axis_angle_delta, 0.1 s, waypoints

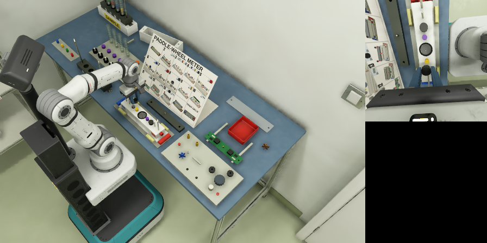R 306 38 109, 0 -2 -100, -100 0 0, 23. Base. Camera -207 -819 1356, 39 40 -83, 72 -69 0

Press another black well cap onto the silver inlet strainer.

position: -0.3 2.2 -3.5; rotation: 0.85 -0.31 -0.43 0.7; gripper: 1.4
base: 0.0 0.0 0.0
